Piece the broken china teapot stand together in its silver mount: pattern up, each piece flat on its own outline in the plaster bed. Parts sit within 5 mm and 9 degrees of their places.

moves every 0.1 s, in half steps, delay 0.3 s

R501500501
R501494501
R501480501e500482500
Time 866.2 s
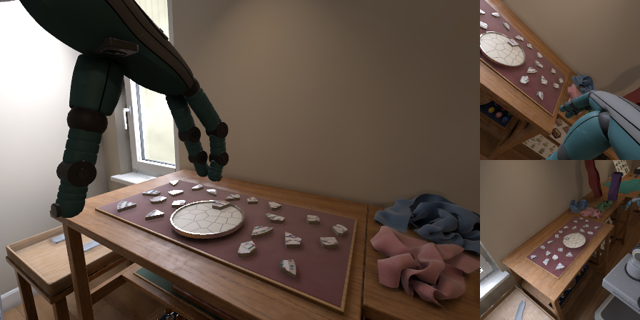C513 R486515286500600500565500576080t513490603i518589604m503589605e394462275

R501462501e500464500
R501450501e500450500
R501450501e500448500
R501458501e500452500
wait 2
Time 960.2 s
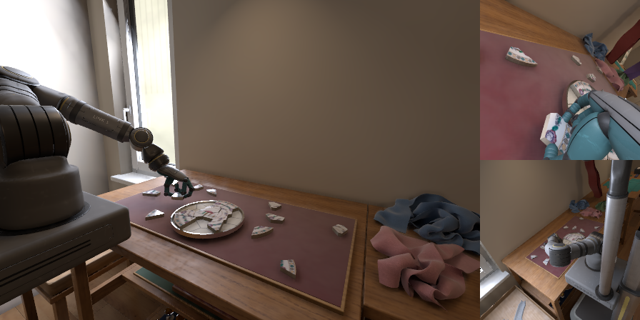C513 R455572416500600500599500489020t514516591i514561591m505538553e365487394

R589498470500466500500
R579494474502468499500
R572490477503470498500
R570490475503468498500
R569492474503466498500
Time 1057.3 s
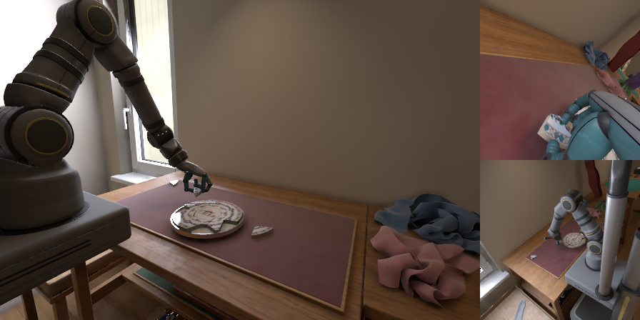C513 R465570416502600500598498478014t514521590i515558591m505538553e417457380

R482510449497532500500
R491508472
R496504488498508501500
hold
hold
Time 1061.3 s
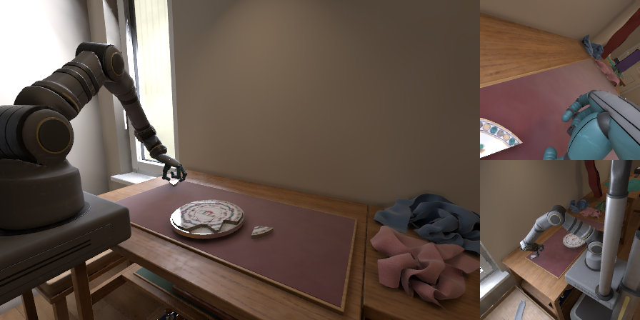C513 R438571457502600498595497470025t513513591i513566592m505536562e412474401

R492506527503496500500
hold
hold
hold
hold
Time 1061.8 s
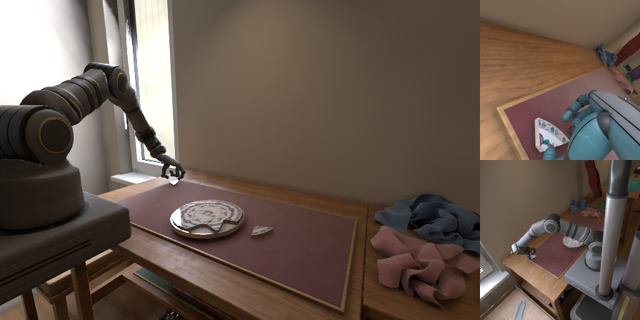C513 R432574471500600500597500477025t513513591i513566592m505536562e410485408

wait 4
R503508500
R503516500
R502522499
R502520499t500503500i500498500
R502516499t500502500i500497499
R502510499i500498500
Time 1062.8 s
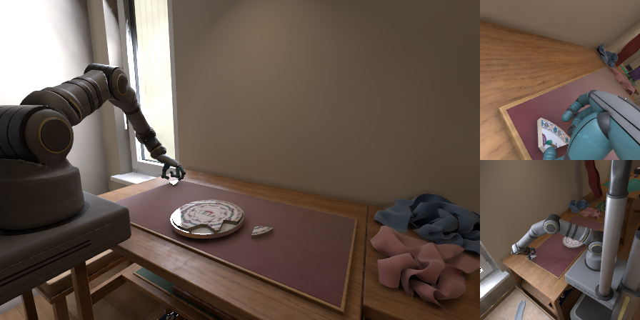C513 R433575471500600500597500477025t513513591i513566592m505536562e410485409

Ri500498500
Rt500503499i500496499m500500498
Rt501506499i501494498m500500497
hold
Rt501505499i501496499m500500497
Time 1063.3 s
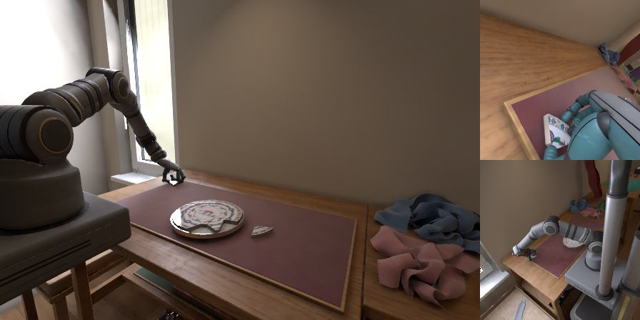C513 R433579471500600500597500477022t513515591i513563592m505536562e410487409

R502496499t500505499
R502490499t500506499i501494499m500500497
R502482499
R500474497m500500497
R500472497
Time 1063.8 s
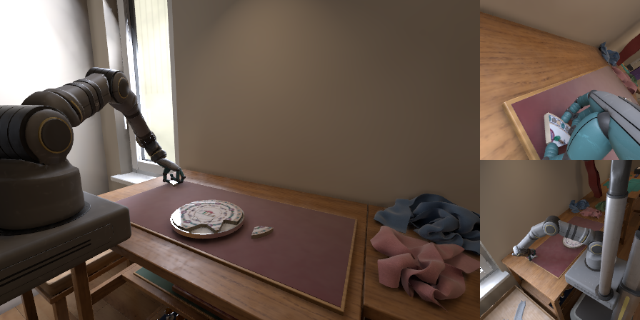C513 R433579471500600500597500477019t514517590i514561591m505536558e410487409

R500472497
R502478499t500506498m500501498
hold
hold
hold
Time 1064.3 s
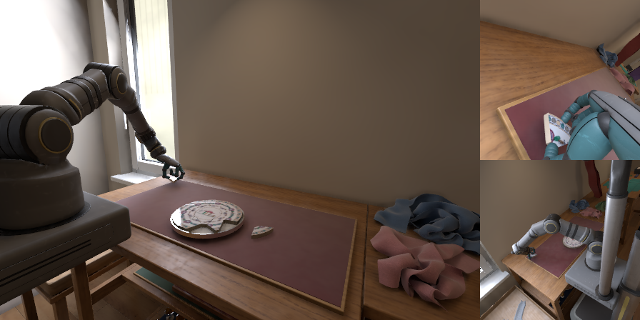C513 R433573470500600500597500477019t514517591i514561592m505536554e410484408

R516496477500506500500
R534492452500512500500e520468479
R556488419500520500500e530452467
R571486399500524500500
R580490383500528500500
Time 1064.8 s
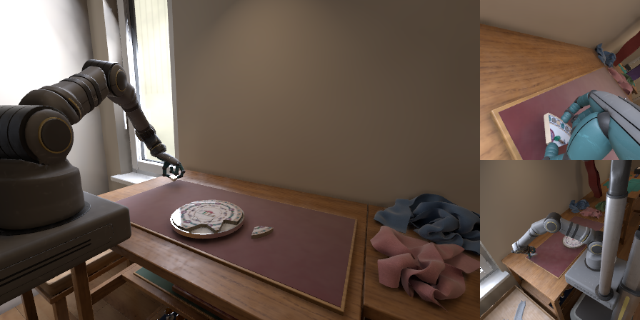C513 R434572468500600500597500475019t514517591i514561592m505537553e410483407

R582494377498530501500
R581496375497530500500
R582496377497530500500
R582498377497530500500
R582498380497530500500
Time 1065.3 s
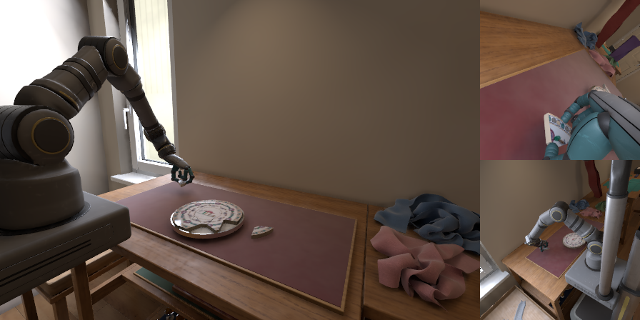C513 R451570442500600500589500455019t514517590i514561592m505537553e417469396

R582500380497530500500
R582502380497530500500
R583500378500530500500
R582496380500528500500e535488463
R580494381499528498500
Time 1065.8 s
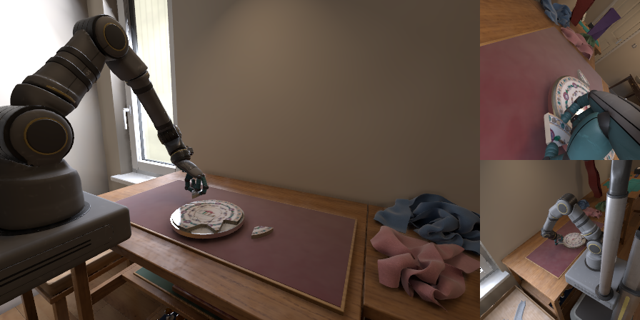C513 R468570418500600499578499438019t514517590i514561592m505537553e421464388

R576494381497528500500
R571496389497528500500
R563500402498524501500
R551506426500518500500
R538510449499512498500
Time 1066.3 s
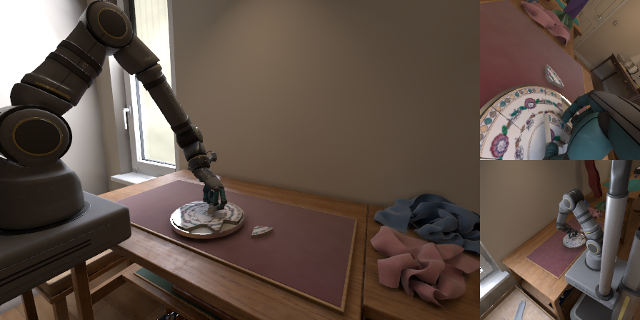C513 R485570391500600499562499422019t514517590i514561592m505537553e429461381

R521510473
R509506489
hold
hold
hold
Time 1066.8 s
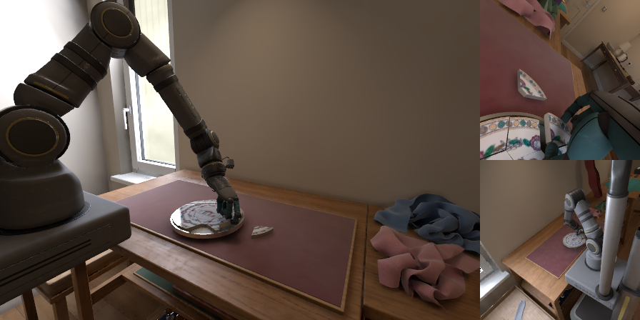C513 R494571377500600498553498415019t514517590i514561592m505537553e434463379

hold
hold
R498500501
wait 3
R503506500501500502500
R503514500
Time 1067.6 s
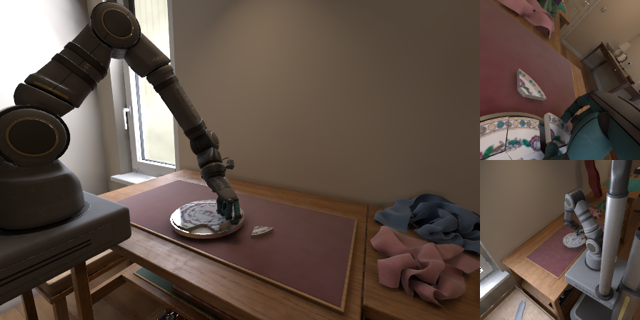C513 R494571377501600498553498415019t514517590i514561592m505537553e434463379

R501512504500500503500
R496506508
R496500508
R496500505503500500500
R500504500512500506500
R502506499521500512500t500505499i500494498
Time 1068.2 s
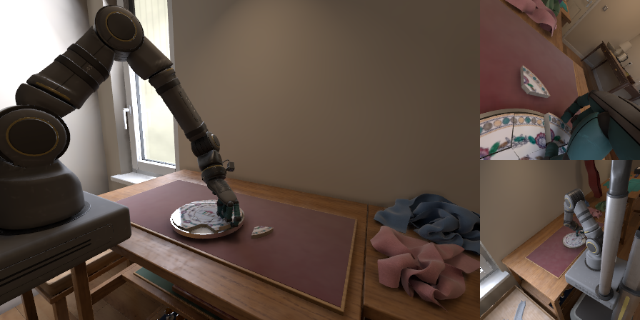C513 R494573378499600498553499415019t514517590i514561592m505537553e435464380

R503502498518500512500t500502500i500498500
R502498499t500499500i500501500
Rt500498500
Rt500498500i500502500
Rt500497500i500503500
